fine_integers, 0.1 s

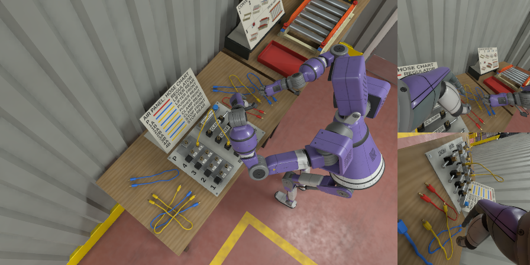R 530 -66 950, 70 -18 -69, 25 97 0, 14, tips 15 26 124, 15 67 126, 7 44 74, -10 40 66. L 498 202 1196, -23 -64 -73, -94 34 0, 14, tips 15 -27 124, 15 -67 125, 7 -43 74, -10 -40 66. Base. Camera 210 895 2370, 28 -32 -90, -78 -62 -2
52965,-6562,94950,2983,23220,-1259,1410,1454,2622,12411,1528,6675,12561,668,4388,7400,-988,4008,6639,49756,20194,119574,14174,-20266,5610,1376,1470,-2651,12420,1503,-6736,12508,652,-4317,7400,-975,-3993,6627,0,0,0

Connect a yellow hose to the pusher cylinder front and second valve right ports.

52883,-6520,90332,2974,23205,-1245,1439,1452,2627,12412,1515,6697,12521,662,4394,7353,-990,4019,6574,49760,20223,119333,14173,-20259,5610,1409,1452,-2621,12443,1488,-6696,12503,646,-4330,7424,-977,-4023,6586,17,22,1
